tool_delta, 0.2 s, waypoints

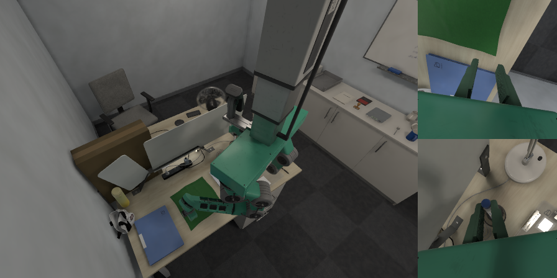R 213 1264 1174, 7 85 52, 99 0 -13, 16. L -131 1323 489, -2 100 3, 58 4 -81, 36. Base. Camera 2219, -1 75 66, 100 1 0

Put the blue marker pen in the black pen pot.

R473500530501500499485 L500500500 B500500500
